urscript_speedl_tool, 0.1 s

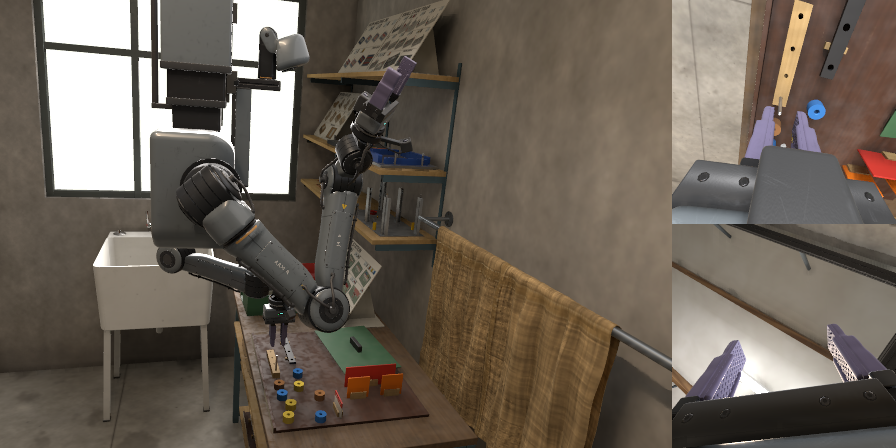R 120 -49 1013, 34 -85 -40, 37 -27 89, 94. L -127 788 1477, 0 100 0, 95 0 31, 24. Base. Camera 914, 2 25 97, 100 -8 0

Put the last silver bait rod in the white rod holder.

speedl(in_tool([0.000, 0.000, 0.000, 0.00, 0.00, 0.00]), a=5) # right
rq_move(0) # right
speedl(in_tool([-0.016, -0.008, 0.010, 0.00, 0.00, 0.00]), a=5) # left
rq_move(190) # left
set_base([0.000, 0.000, 0.00])
